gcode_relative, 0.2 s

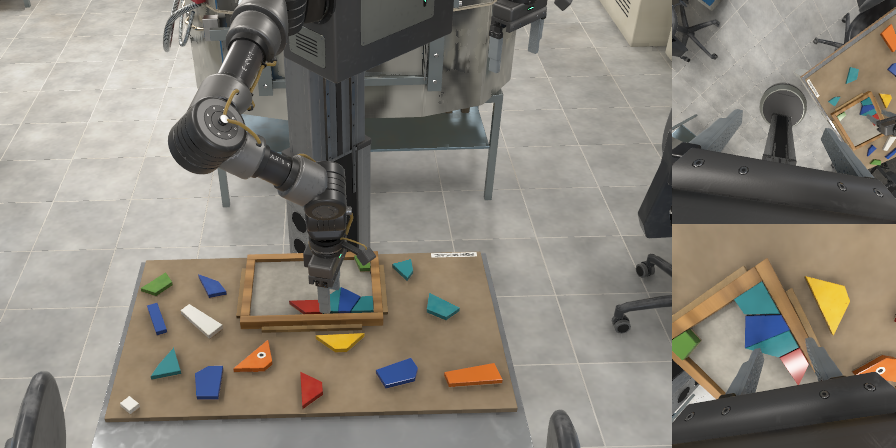R 341 -389 65, 0 1 -100, 55 -84 0, 59. L 378 78 438, 0 0 -100, 0 -100 0, 110. Base. Camera 1272 -1156 1172, -60 51 -61, 66 75 -2

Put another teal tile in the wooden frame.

T1 G91 G1 X34.2 Y39.4 Z1.5 A0.0 B0.4 C-19.5 S81.2
